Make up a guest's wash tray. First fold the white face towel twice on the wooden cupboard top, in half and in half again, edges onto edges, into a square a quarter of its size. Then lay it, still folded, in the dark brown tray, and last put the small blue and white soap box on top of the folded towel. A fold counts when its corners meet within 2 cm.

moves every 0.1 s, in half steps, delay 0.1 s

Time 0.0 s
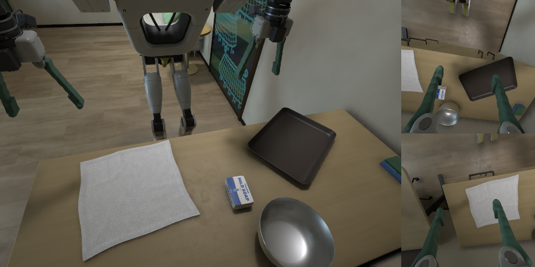C548 R413582340500600500596500528124e365493393 L553583396500600500596500528124e596491453

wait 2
R498498499
R494498498
R491496496498500499500
R486494497497498497500
R483492495497498497500
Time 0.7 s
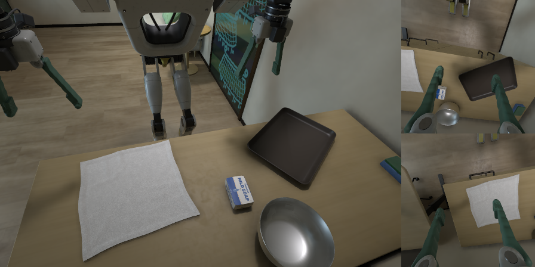C548 R412582340500600499596500528124e364493393 L553583396500600500596500528124e596491453

R481492495496498499500
R478490496496498499500
R474488494495498496500
R471486493495498496500
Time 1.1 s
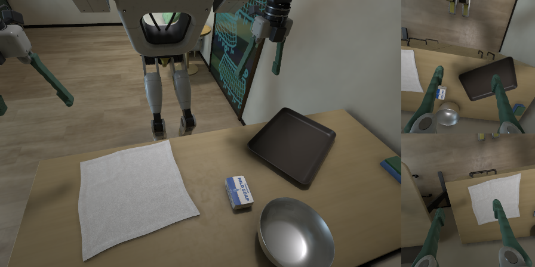C548 R408580339502600497595499530124e359493396 L553583396500600500596500528124e596491453

R468486494495498496500e470492523
R465486495493496495500e465494525
R463486496493496495500e459498527
R458484497494496493500e459500529
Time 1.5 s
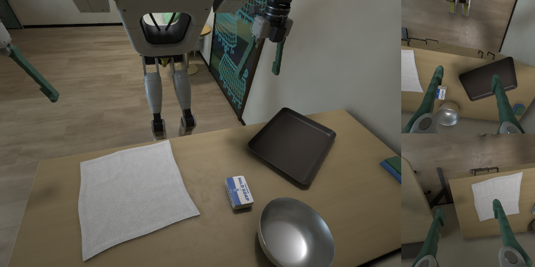C548 R401577338506600492595497532124e351492400 L553583396500600500596500528124e596491453

R457484496492496493500e456504530
R454484497491498494500e453506533
R452484501491498494500e453508533
R454486503492498493500e451510537
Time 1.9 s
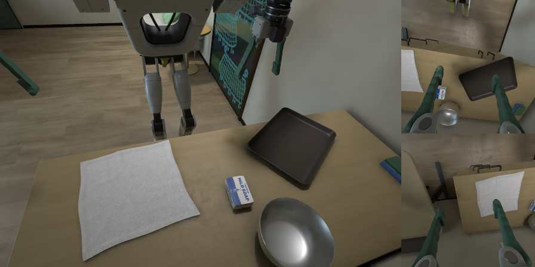C548 R391573337511598487593494535124e342493407 L552583396500600500596500528124e596491453

R455488504492498493500e453514538
R455488504490498494500e455516538
R457490507490498494500e454518540
R460490508492498493500e457522539
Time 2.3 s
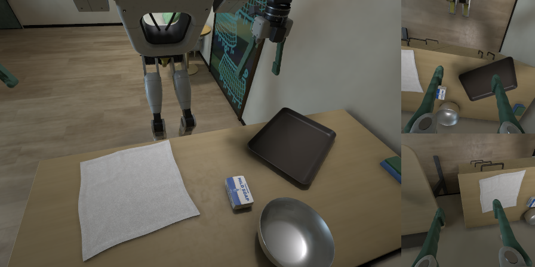C548 R381570338517596480592491537124e331496416 L553583396500600500596500528124e596491453

R461494511492498493500e458528537
R464498510492498493500e459528538
R469500509493498491500e460534536
R474502511491498490500e463540535
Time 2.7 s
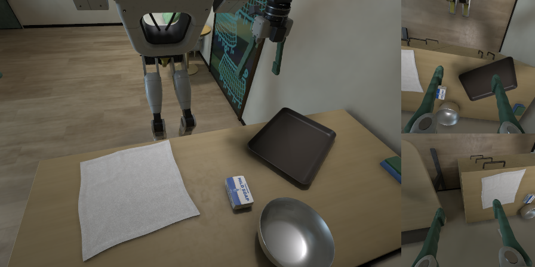C548 R372569340523594474591488539124e321502425 L553583396500600500596500528124e596491453

R480504512491496490500e465542534
R485506511491494490500e469544529
R490510509490494492500e471550525
R497514507490492492500e476556518
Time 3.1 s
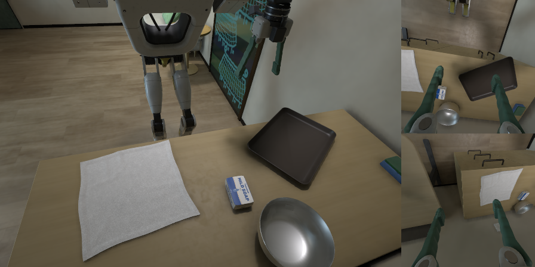C548 R368570343532589468589484543124e313512433 L553583396500600500596500528124e596491453

R502520505490490492500e478558517
R504524501490488492500e482558514
R509526499487486495500e485562511
R514534497486484497500e489564506
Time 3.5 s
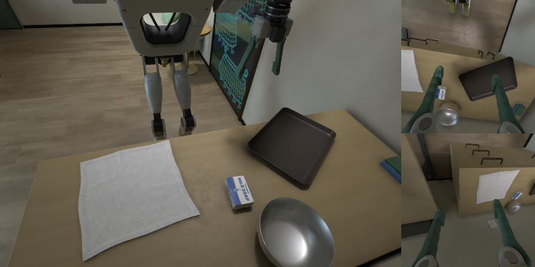C548 R368574344540584464584482551124e308525436 L553583396500600500596500528124e596491453

R518540492485482500500
R520546486483478504500
R525554486484476509500e505556487
R530558484483474511500e510556480
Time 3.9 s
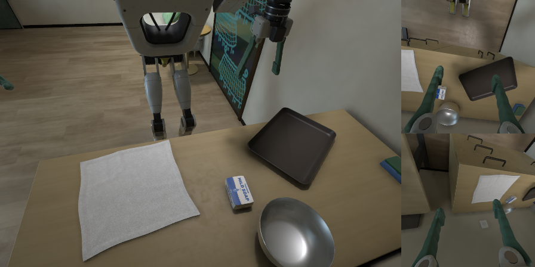C548 R371583342545580460575489565124e307539436 L552583396500600500596500528124e596491453

R538556480480470512500e514564480
R542560480479468515500e518560475
R550560481478468517500e523554468
R559554480477466519500e526548467
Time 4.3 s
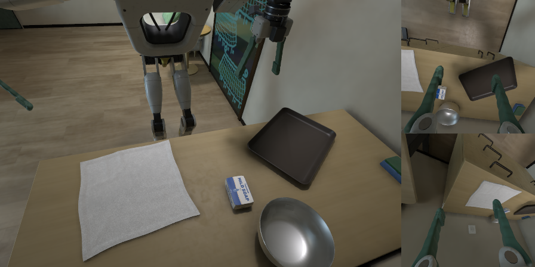C548 R379596338547579459559507581124e310552431 L552583396500600500596500528124e596491453

R565550482477464519500e529542464
R569546484477462521500e532538461
R574542486477462521500e536534458
R579534486477462521500e539528455
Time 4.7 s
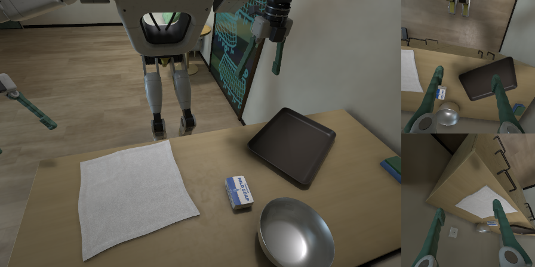C548 R393607334546579459531529591124e317562423 L553583396500600500596500528124e596491453

R580528486474460522500e538522457
R582524489473460524500e541518456
R583518492473460524500e543514455
R582512493473460524500e545510455
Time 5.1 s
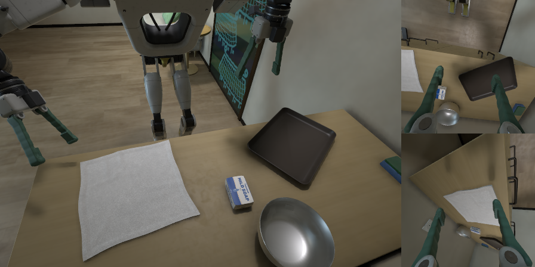C548 R411614331545579458496548588124e326567412 L553583396500600500596500528124e595491453

R579510495473460524500e547504456
R578506494473460524500e547498456
R575502495473462526500e545492457
R572498498473464526500e548492459
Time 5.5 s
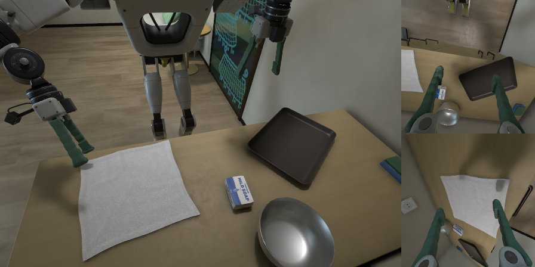C548 R429616329543579456460560569124e336568402 L553583396500600500596500528124e595491453

R569494499473464526500e547490462
R565494499473464526500e546488464
R558492499473466526500e545482466
R554492500473468526500e542478469
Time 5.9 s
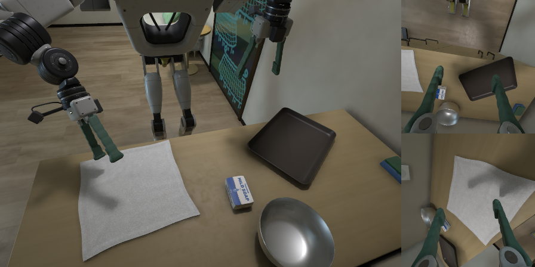C548 R445616328540578451432561541124e347566393 L553583396500600500596500528124e595491453

R550488498473468526500e541476471
R548488499475470525500e541476473
R543486500475472525500e539476477
R537486499475474525500e534474479
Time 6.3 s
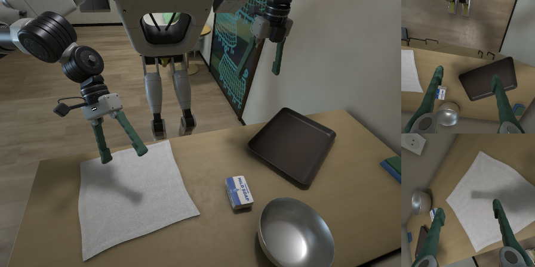C548 R456613328537575446414550510124e356561386 L553583396500600500596500528124e596491453

R535486499478476524500e534472479
R531486497479478522500e533476483
R527484498481480521500e529478486
R524486499482482519500e527478487
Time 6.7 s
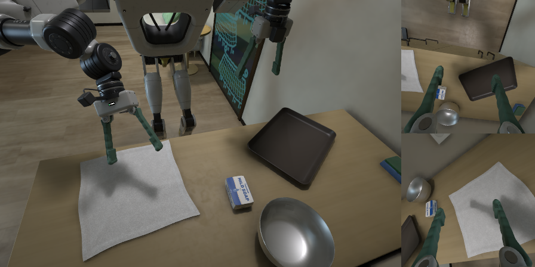C548 R464610327534572439406532486124e364555382 L553583396500600500596500528124e596491453

R522488500482484519500e522478487
R520488499485484518500e525480491
R516486498486486514500e517482494
R513492499489488513500e517482494
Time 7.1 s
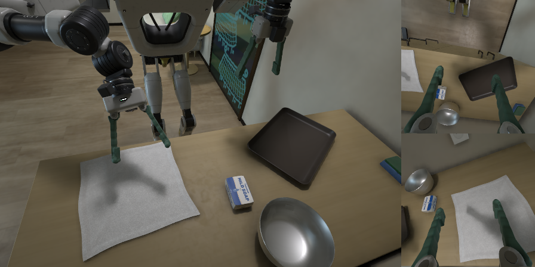C548 R469607327532568434406515470124e370550379 L553583396500600500596500528124e595491453

R511490498489490511500
R509492499490492509500
R507494498493494508500
R504496500495496507500
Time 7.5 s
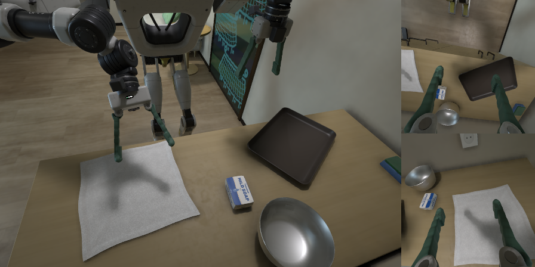C548 R471605327532565431408504461124e373548378 L553583396500600500596500528124e596491453

R503498499497498503500
Re502494501
R500500500
hold
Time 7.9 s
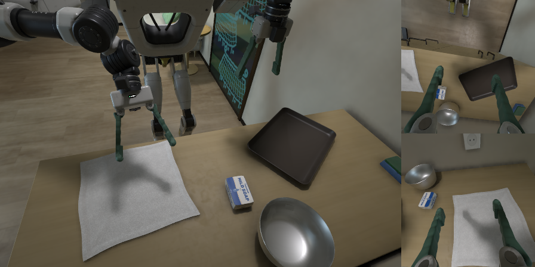C548 R472605326531564430409500459124e374547378 L553583396500600500596500528124e596491453

hold
hold
R515508489499500502483
R530518477499500502460
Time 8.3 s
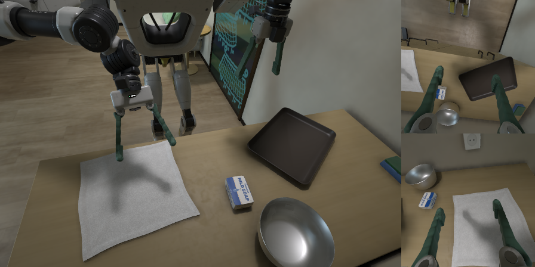C548 R473605326531564430409500459124e374546378 L553583396500600500596500528124e596491453

R547528467500500500460
R560534457500500500460
R568536452498500499460
R571538450498500499460
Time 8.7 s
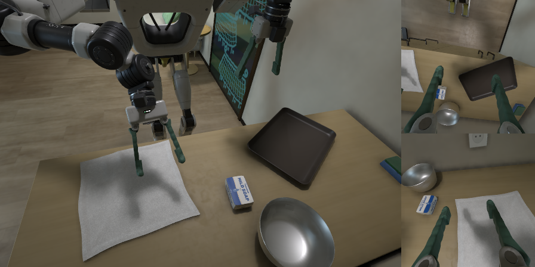C548 R484611318530565430409499460088e383550376 L552583396500600500596500528124e596491453

R571538450498500499460
R569538450498500499464
R559540454
R547540462
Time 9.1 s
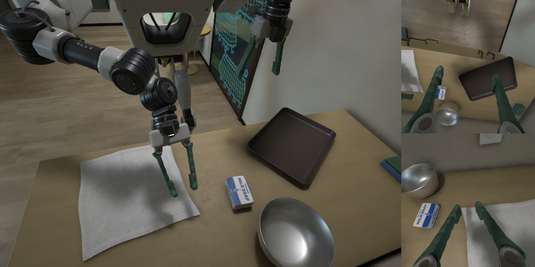C548 R499620306530565430408499460031e400554376 L553583396500600500596500528124e596491453

R531538469
R515534478
R504520489
R501506496
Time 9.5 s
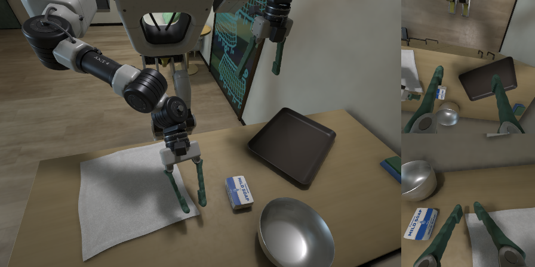C548 R505628300530565430408499460030e410558377 L553583396500600500596500528124e596491453

hold
hold
R499522502
R500542500501500498500
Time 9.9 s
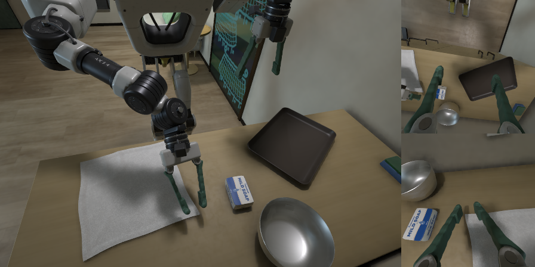C548 R505629300530564430408499460030e410559377 L553583396500600500596500528124e596491453

R502540501e505514504
R502528501
R500522500
R499520502
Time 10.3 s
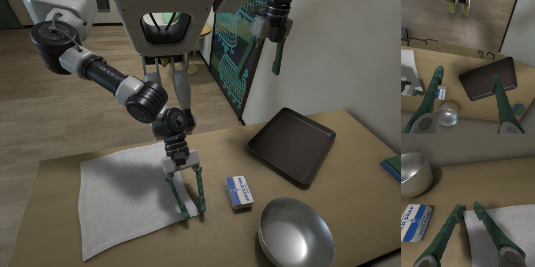C548 R505637300531564430408500460030e411562378 L553583396500600500596500528124e596491453

R500512500
hold
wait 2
R500506500
R498506499503498499490
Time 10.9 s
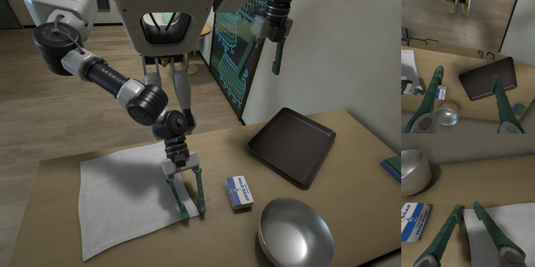C548 R505639300531564430408500460031e411563379 L553583396500600500596500528124e596491453

R496508499502498501490
R493508497502500501490
R491508496
R490508494
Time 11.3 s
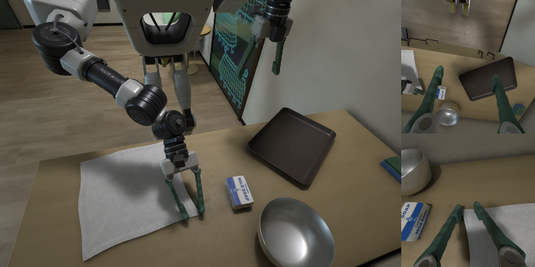C548 R504639300531564430409500459030e411563378 L553583396500600500596500528124e596491453

R490508494
R489508496
R491508496500500500490
R493508497500500500490
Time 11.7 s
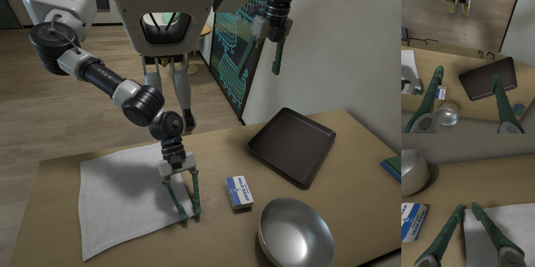C548 R502639299531564430409500459018e410563378 L552583396500600500596500528124e596491453

R496508500503500499493
R497508501503500499495
hold
hold
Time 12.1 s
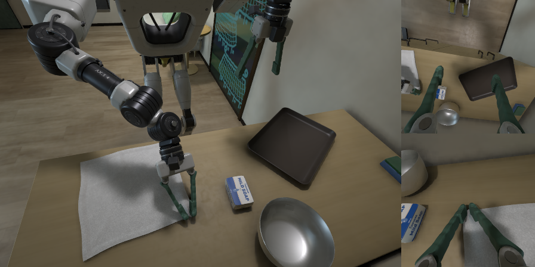C548 R501639298531564430409501460006e409563378 L552583396500600500596500528124e596491453

R499482504
R496460511
R491440522500500500490
R486434535
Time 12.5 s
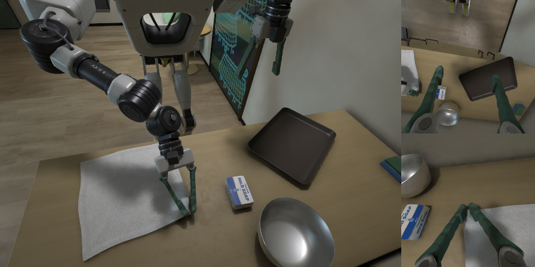C548 R501633300531565430409501459004e407561377 L553583396500600500596500528124e596491453

R481430544
R477436553
R474448561
R472458566
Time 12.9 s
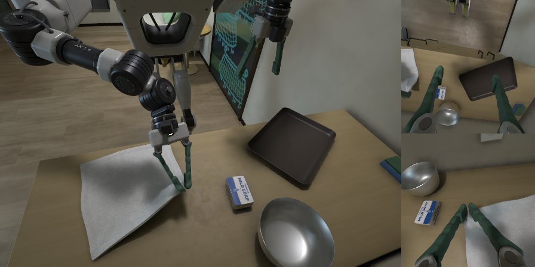C548 R496619311532564430409501459004e398555376 L553583396500600500596500528124e596491453

R470470572e475488499
R469482574e483492500
R473490563
R479498548501500503500
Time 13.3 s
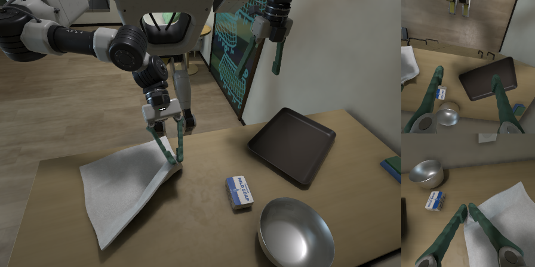C548 R490613327532564430409501459004e391553376 L552583396500600500596500528124e596491453

R489500528
hold
hold
hold
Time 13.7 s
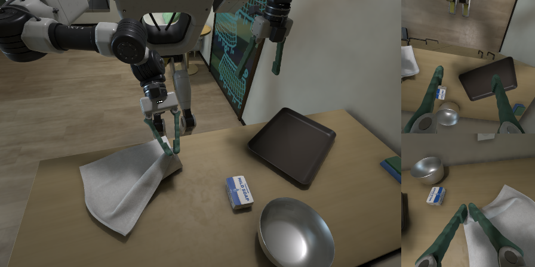C548 R488613332531565431409500459004e390553376 L553583396500600500596500528124e596491453

hold
hold
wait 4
R492510527
R481520555
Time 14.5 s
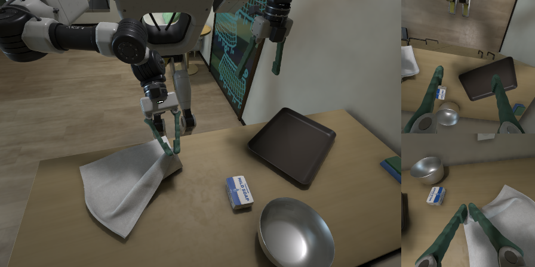C548 R488613333531565431409500459004e390553376 L553583396500600500596500528124e596491453

R474530572498502499500e507502498
R472542577e524476494
R475560570e533472493
R479574554e530492499
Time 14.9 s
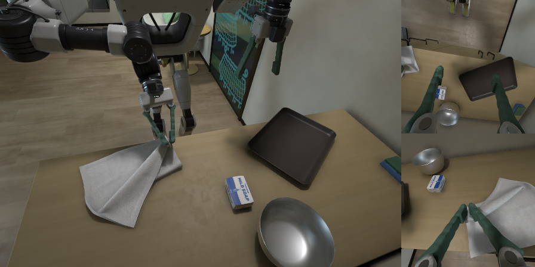C548 R482621349532564430409501459004e391553376 L552583396500600500596500528124e596491453

R485570533e514518503
R491558518e500528504
R496532509e495518502
R499508504
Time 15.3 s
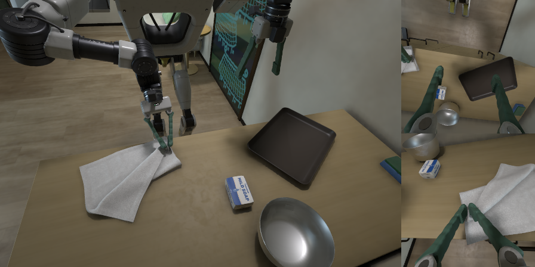C548 R480635355531564430408500460004e395555376 L552583396500600500596500528124e596491453

hold
hold
hold
hold
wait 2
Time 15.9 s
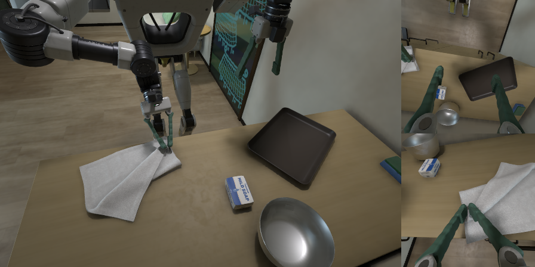C548 R480635356531564430409500460004e394556376 L553583396500600500596500528124e596491453

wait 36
R500502500
R500504500500498500522
R500504500
R500502500500500500500
hold
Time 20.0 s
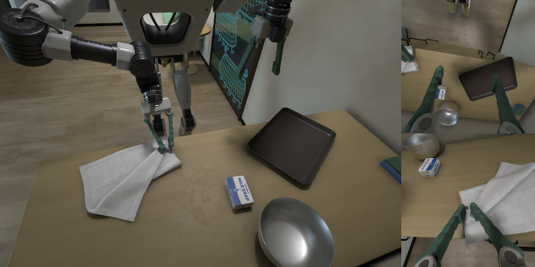C548 R480636356532564430409500459017e394556376 L553583396500600500596500528124e596491453

R502496501500500500504
R500476500
R500456496e511464494
R491444479e490448492
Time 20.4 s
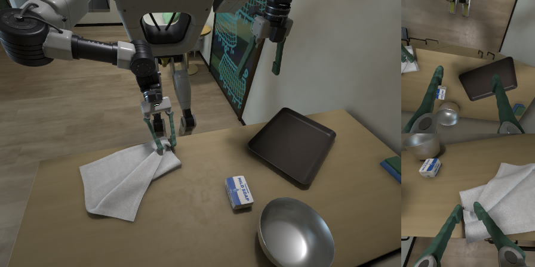C548 R480634356531564430409500459030e394555376 L553583396500600500596500528124e596491453

R483446461499498502500e455454495
R473468442502496501500e419470505
R466488429502494501503 L498500499
R463496419500494500500
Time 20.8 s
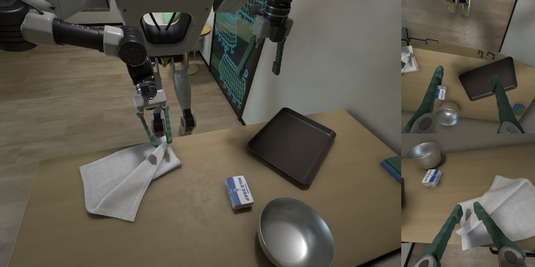C548 R476623348532565431409500458030e385546375 L553583396500600500596500528124e596491453

R461494414499492497504
R460494411499492497500
R460496409499492497500
R460498409501492498500e456490515
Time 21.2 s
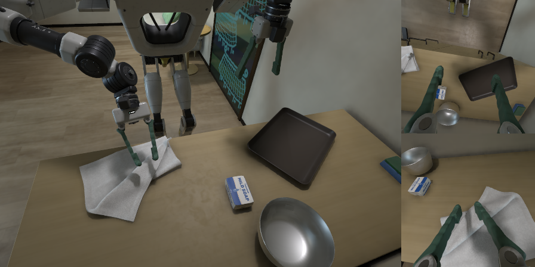C548 R467623329535565432411499454034e367545379 L553583396500600500596500528124e596491453

R460498411500492500500
R469504419498494499500
R484514431498496499500
R499526448
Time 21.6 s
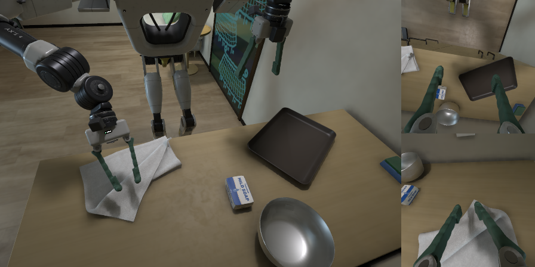C548 R459622310538565434414500449034e360543382 L552583396500600500596500528124e596491453

R511532466
R512524481
hold
hold
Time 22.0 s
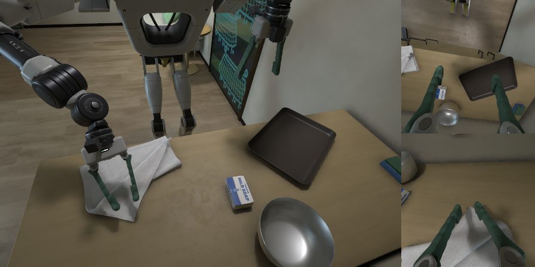C548 R460628301539565435414499448034e364547381 L552583396500600500596500528124e596491453

hold
R498524495
R496546488501498498500
R497546490e509520499
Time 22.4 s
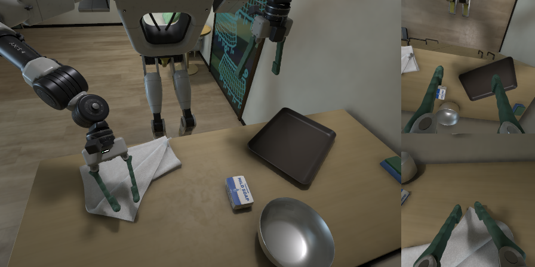C548 R460630301539565434414499448034e365548380 L552583396500600500596500528124e596491453

R498532495
R501522498
R499520502
R502512501
